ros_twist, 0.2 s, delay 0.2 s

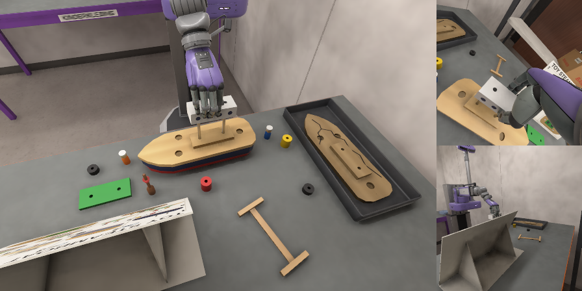R 676 -19 190, 3 -2 -100, 98 18 3, 43, tips 16 17 122, 21 75 123, 4 74 123, -13 74 119, -28 71 107. Base. Camera 1102 -80 574, -61 11 -79, 17 99 1

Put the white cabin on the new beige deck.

twist: {linear: {x: -0.001, y: 0.002, z: -0.021}, angular: {x: 0.00, y: 0.00, z: 0.00}}
gripper: {position: 0.028}
thumb: {thumb_x: 0.000, thumb_y: 0.000, thumb_z: 0.000}
index: {index_x: 0.000, index_y: 0.000, index_z: 0.000}
middle: {middle_x: 0.000, middle_y: 0.000, middle_z: 0.000}
ring: {ring_x: 0.000, ring_y: 0.000, ring_z: 0.000}
little: {little_x: 0.000, little_y: 0.000, little_z: 0.000}
cmd_vel: {linear: {x: 0.000, y: 0.000}, angular: {z: 0.00}}
